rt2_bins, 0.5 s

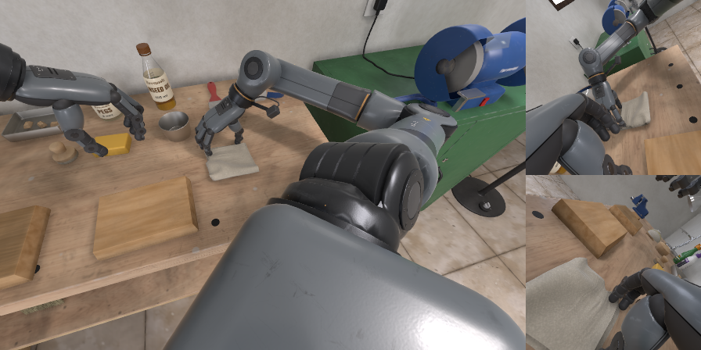R 388 -385 20, 11 -2 -99, 60 80 5, 67, tips 17 5 123, 27 88 125, 6 89 125, -16 89 121. L 433 -183 195, 0 0 -100, 30 95 0, 45, tips 17 -16 123, 26 -77 125, 6 -77 124, -15 -77 121. Camera 85 -64 465, 28 -52 -81, -88 -48 0

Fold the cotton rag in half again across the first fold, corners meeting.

0 129 129 128 128 128 128 49 128 125 128 128 131 128 128 129 128 128 129 128 128 128 128 128 128 128 136 128 128 128 128 128 128 128 128 128 128 128 128
